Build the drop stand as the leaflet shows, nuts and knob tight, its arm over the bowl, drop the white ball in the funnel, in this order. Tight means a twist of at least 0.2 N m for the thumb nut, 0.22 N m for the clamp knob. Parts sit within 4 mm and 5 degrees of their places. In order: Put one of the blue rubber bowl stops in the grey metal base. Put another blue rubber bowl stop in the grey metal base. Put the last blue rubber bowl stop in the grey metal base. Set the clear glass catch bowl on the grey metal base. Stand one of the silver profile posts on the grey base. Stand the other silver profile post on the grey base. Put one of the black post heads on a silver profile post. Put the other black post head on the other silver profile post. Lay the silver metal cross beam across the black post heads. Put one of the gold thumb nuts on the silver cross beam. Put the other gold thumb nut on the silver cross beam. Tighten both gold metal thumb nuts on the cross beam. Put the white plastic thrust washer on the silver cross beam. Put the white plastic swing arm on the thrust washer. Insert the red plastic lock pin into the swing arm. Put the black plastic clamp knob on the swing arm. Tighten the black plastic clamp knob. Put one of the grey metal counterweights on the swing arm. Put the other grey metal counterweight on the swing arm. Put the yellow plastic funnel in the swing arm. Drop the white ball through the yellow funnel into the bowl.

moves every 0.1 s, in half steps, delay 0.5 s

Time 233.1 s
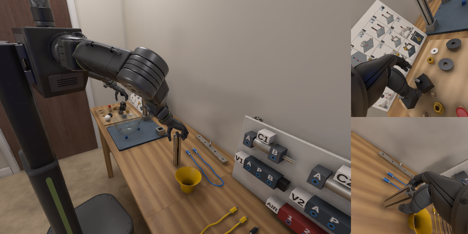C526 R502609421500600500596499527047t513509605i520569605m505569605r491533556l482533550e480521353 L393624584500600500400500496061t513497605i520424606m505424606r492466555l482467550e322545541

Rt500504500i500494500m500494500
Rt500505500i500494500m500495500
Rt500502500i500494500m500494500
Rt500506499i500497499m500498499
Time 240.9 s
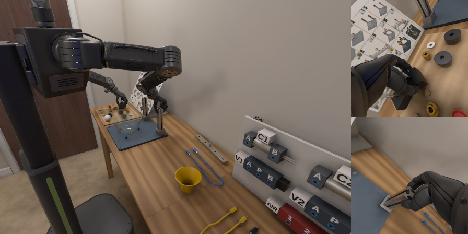C526 R478606490499600499584501554024t513519604i519556605m505556605r492536547l482535543e493524421 L393634584500600500400500495037t513488605i520439606m505439605r491465547l482465542e326551539

Rt500499500i500501500m500501500 L534432465500492500500e476448517
R499500496t500499500i499501500m500501500 L548406451500490500500
R499494496t500499500i499502500m500502500 L552386440500488500500
R499482496t500498500i500502500m500502500 L554380432500486500500
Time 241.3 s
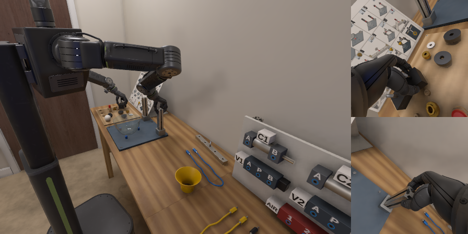C526 R478606490499600499584501554024t513519604i519556605m505556605r492536547l482535543e493524421 L392634584500600500400500495037t513488605i520439606m505439605r491465547l482465542e326551539

R499454496500502500500t500495500i500506500m500506500r500499501l500499501 L556386422500484500500
R499428496t500494500i501508500m500508500r500500503 L560398413498484500500
R503402495500504500500t500496500i501506500r500499504l501498504e508444481 L567422398498486498500
R510394492500504500500l500499503e507428479 L572442387498486498500e511496506
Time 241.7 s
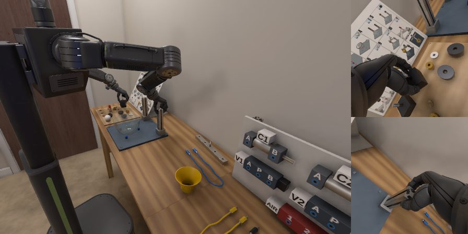C526 R478607490499600499584501554028t512517605i519558605m505558606r492536547l482535543e493524421 L398623579500600500400500491037t513488605i520439606m505439605r491465547l482465542e322545542

R531418482500506500500r500498504l501499505e507436467 L576460377500486498500
R553456471r500499504e508460453 L578470376500484500500
R581504458500506500500t500501500r500499503l500500503e509494441 L582472377500484500500
R599538448500506498500e511512431 L588472380498484500500
